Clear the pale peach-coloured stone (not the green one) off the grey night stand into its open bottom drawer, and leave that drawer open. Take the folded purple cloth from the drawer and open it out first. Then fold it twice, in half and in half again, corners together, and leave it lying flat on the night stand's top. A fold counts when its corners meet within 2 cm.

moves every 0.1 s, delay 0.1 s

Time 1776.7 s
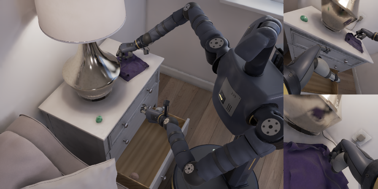C549 R471810585463593496408463490000t521544580i517547624m506544574r490540566l478539559e567721580 L520813497518547586598483488096t515512623i524394624m506394625r490460566l479461559e554769377

R488502502
R488503502
R488504502
R488506502
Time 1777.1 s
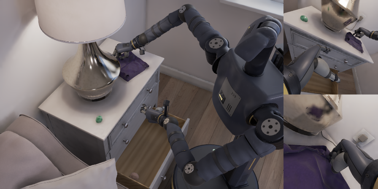C549 R465811586463593496408463490000t521544580i517547624m506544574r490540566l478539559e561723579 L520813497518547586598483488096t515512623i524394624m506394625r490460566l479461559e554769377

R489506501
R491503502
R493497503
R497487502
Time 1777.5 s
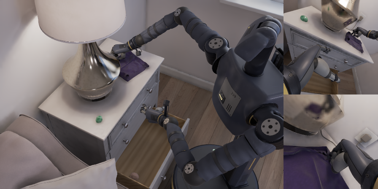C549 R460814587463593496408463490000t521544580i517547624m506544574r490540566l478539559e556725577 L520813497518547586598483488096t515512623i524394624m506394625r490460566l479461559e554769377

R502479502
R505478502
R504481502
R502489501
